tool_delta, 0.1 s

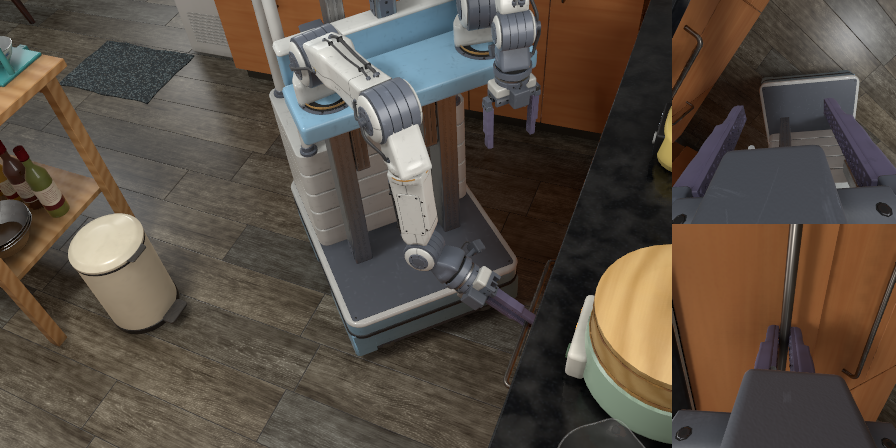R 189 1136 728, 75 54 -38, -48 84 24, 10. L 202 944 1046, 0 100 0, -95 0 -31, 80. Camera 1889, -12 74 67, 99 16 0

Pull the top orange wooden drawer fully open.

R501533450499500500490 L500500500
